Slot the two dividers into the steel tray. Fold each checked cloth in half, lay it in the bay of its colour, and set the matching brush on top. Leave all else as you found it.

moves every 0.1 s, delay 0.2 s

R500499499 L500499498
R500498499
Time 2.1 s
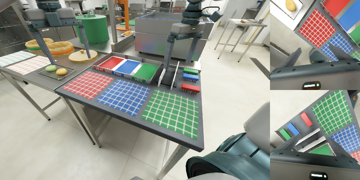C541 R548562368500600500410500456128e614487314 L429550356500600500590500544128e386519291

R499496499 L499500498
R499493498e498494502 L499500499e499499501
R499490498e498490502 Le498498501
R500487498e499487502 Le497496502
R500485499e499486503 Le496496501
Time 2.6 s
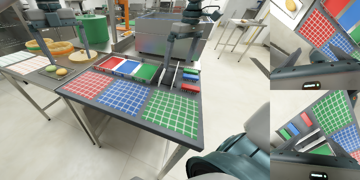C541 R548561368500600500410500456128e613486314 L429551356500600500590500544128e386519291

R500483499e499484503 Le495495501
R499480499e498481503 Le495494501
R499478498e498479502 Le494494501
R499476498e498477502 Le494493501
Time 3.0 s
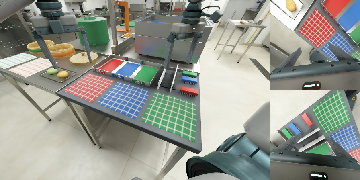C541 R548562368500600500410500456128e614487314 L429556356500600500590500544128e385523292

R500475498e498476502 L500500498e494492501
R500474499e498475502 Le494492501
R500473499e498475502 Le495492501
R500472499e498475502 Le495492501
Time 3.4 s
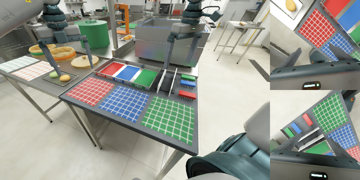C541 R548561368500600500410500456128e614487314 L429564356500600500590500544128e382528292

R499472498e498475502 Le495491501
R499473498e498474502 Le496491501
R499474498e498474502 Le496491501
R500476498e498475503 Le496491501
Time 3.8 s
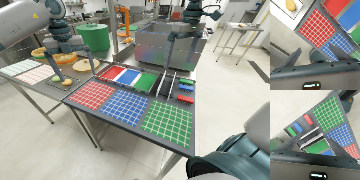C541 R548561368500600500410500456128e614487313 L429573356500600500590500544128e380533292

R500477498e498476503 Le496491501
R500479499e498478503 Le497491500
R499481499e498481503 Le498493500
R499483499e498484503 L499498498e499494501
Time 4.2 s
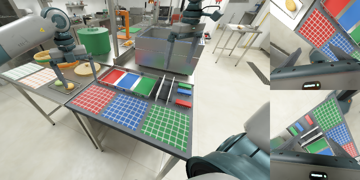C541 R548561368500600500410500456128e614487313 L429582356500600500590500544128e378539291

R499486498e498487503 Le499496501
R500488498e498490502 L500498499
R500492498e498493502
R500494499
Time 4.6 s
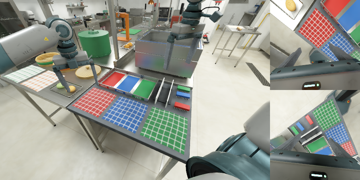C541 R548562368500600500410500456128e614487314 L429589356500600500590500544128e377543291

hold
hold
hold
L499498498
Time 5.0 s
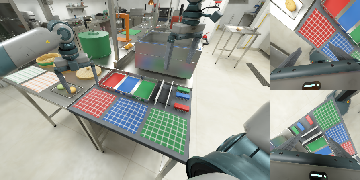C541 R548562368500600500410500456128e614487313 L429590356500600500590500544128e377544291

L498498497 B501501499
R499499498 L497499495500499500500 B502501496
L496499493 B503502494
L496499491500498500500 B504503492
L495499489500498500500 B505504490
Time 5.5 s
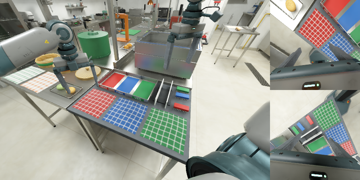C541 R548562368500600500410500456128e614487314 L428590355500600500590500545128e377544291

L493499487500497500500 B505504488
L492499485500496500500 B506504487
L492499483500496500500 B507505485
L491499482500496500500 B509506483
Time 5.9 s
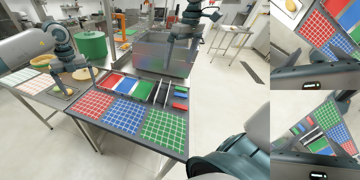C541 R548562368500600500410500456128e614487314 L427590351500600500588500547128e374544288

L490499480500496500500 B509507481
L490499479500495499500 B510507480
L490499477500495499500 B510507479
L491499476500495500500 B511507478
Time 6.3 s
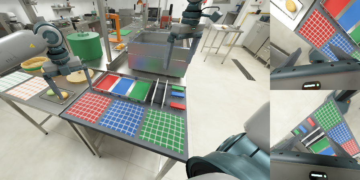C541 R548562368500600500410500456128e613487314 L423590345499600500585500552128e369544283

L491499475500495500500 B511508477
L491499474499494500500 B511508477
L490499474499494500500 B511508477
L491499473499494500500 B511508477
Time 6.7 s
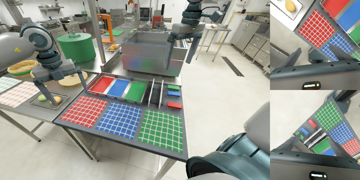C541 R548562368500600500410500456128e613487314 L420590337500600501582500557128e364545277

L491499473500494500500 B511508476
L492499474500494500500 B511508476
L493499474500495500500 B511508477
L494499475499495499500 B511508478
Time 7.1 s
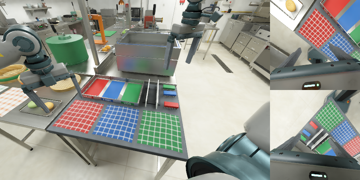C541 R548562368500600500410500456128e614487314 L417590328500600500577500564128e359545271

L494500475499495499500 B511507479
L494500477500495500500 B510507480
L495499478500495500500 B509506482
L496499479500496500500 B508506483
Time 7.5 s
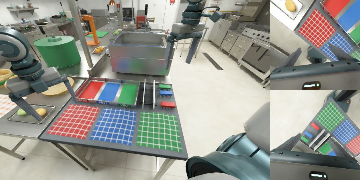C541 R548562368500600500410500456128e614487314 L415590319500600500573500568128e354546265

L497499480499496500500 B507505484
L498499483499497500500 B507505486
L498499485500497500500 B506504488
L498499487500497500500e495497491 B505504490
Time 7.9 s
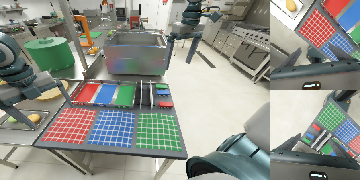C541 R548562368500600500410500456128e614487314 L414590312500600500569500573128e350546261

L498499489 B504503492
L499499491 B503502494
L499499494500499500500 B501501496
hold
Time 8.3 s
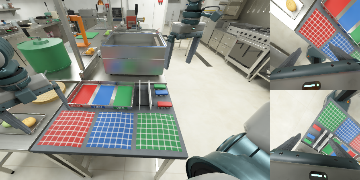C541 R548561368500600500410500456128e614487314 L414590308500600500567500574128e349544258

hold
hold
hold
hold
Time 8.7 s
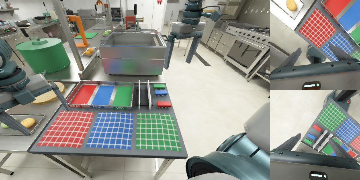C541 R548561368500600500410500456128e614487314 L413590307500600500566500575128e348544257

hold
R501499498500501500500
R503498497500502501500
R505498497500503501500
R507498496500504502500
R508498496500506502500
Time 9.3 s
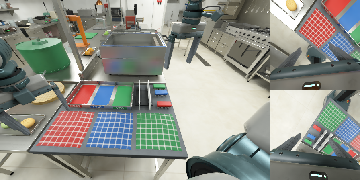C541 R549561368499600500409499458128e614487313 L413590307500600500566500575128e349544257

R510498495499507502500e507501493
R511498494499508502500e507501492
R512497494499509503500e509503491
R513498493498511504500e512506490
